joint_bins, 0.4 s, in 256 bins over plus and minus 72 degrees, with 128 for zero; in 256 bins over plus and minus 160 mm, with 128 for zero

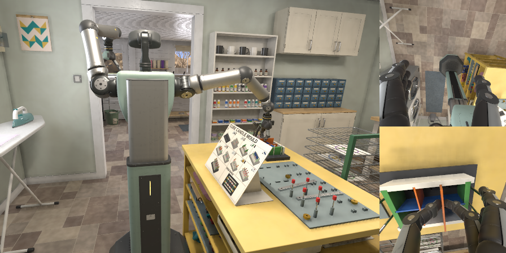R joints 49 118 -97 74 -44 29 59, 87 -821 939, 9 -5 -100, 100 -1 9, 0, tips 0 -9 144, 23 78 145, 0 7 146, -23 87 142. L joints 159 14 -146 82 -84 67 -144, 508 228 1362, 0 0 -100, 0 -100 0, 126, tips 0 76 145, 23 -74 147, 0 -74 147, -23 -74 147. Torso joints 784. Base. Camera -1266 64 1432, 94 -23 -26, -24 -97 3

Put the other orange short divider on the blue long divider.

128 128 128 128 128 128 128 0 128 128 128 128 128 128 128 128 128 128 128 128 128 128 128 128 128 128 128 255 128 128 128 128 128 128 128 128 128 128 128 128 128 128 128 128
